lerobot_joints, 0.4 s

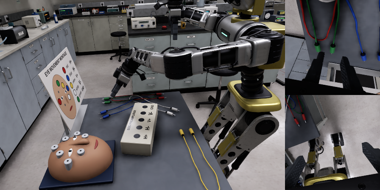R joints 102 37 -63 118 -64 114 -92, 315 -130 277, 0 0 -100, 0 -100 0, 110. L joints 86 18 -96 79 -126 70 -105, 609 62 60, 57 5 -82, -8 100 0, 32. Torso joints 405. Base. Camera 407 880 487, 7 -88 -48, -100 -5 -5
{"right_j1.pos": 102.1, "right_j2.pos": 37.3, "right_j3.pos": -63.3, "right_j4.pos": 117.6, "right_j5.pos": -63.7, "right_j6.pos": 114.3, "right_j7.pos": -91.6, "right_grip.pos": 100, "left_j1.pos": 85.7, "left_j2.pos": 17.7, "left_j3.pos": -96.4, "left_j4.pos": 78.9, "left_j5.pos": -126.2, "left_j6.pos": 69.8, "left_j7.pos": -105.3, "left_grip.pos": 29, "t1.pos": 404.9, "forward.pos": 0.0, "left.pos": 0.0, "turn_left.pos": 0.0}

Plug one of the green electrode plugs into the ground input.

{"right_j1.pos": 102.1, "right_j2.pos": 37.3, "right_j3.pos": -63.3, "right_j4.pos": 117.6, "right_j5.pos": -63.7, "right_j6.pos": 114.3, "right_j7.pos": -91.6, "right_grip.pos": 100, "left_j1.pos": 84.8, "left_j2.pos": 16.7, "left_j3.pos": -96.7, "left_j4.pos": 76.9, "left_j5.pos": -127.2, "left_j6.pos": 68.9, "left_j7.pos": -104.6, "left_grip.pos": 29, "t1.pos": 404.8, "forward.pos": 0.0, "left.pos": 0.0, "turn_left.pos": 0.0}
